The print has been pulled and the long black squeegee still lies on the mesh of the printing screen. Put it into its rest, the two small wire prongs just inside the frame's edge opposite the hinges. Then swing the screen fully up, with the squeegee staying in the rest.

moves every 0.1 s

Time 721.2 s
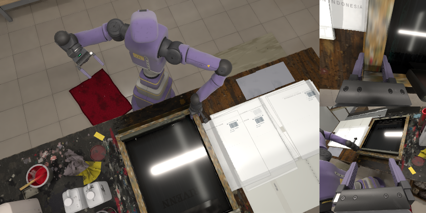C572 R430714361570543443430520431068e385740417 L552818340509597477407500464035e573730377

L502460497505500502500
L503455496506500502500e501477515
L504453494507500502500
L504453492507500502500
L505454490506500502500
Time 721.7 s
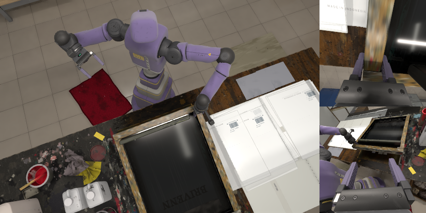C572 R430714361570543443431520431068e385740417 L553793337503600493407500464035e573718384

L505455489506500502500
L506455487506500502500
L507455486506500502500
L507456484507500502500
L507459484506501502500
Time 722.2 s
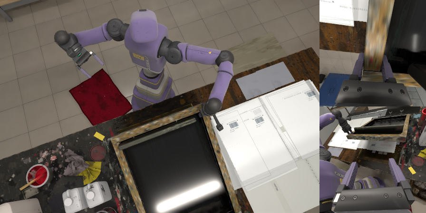C572 R430714361570543443430520431068e385740417 L556768329497600509407500464035e572719381

L506470487504501502500e497524478
L503481490502501501500
L504487494501500501500
L505488496502500501500e494491493
L505487495502500501500e490468494
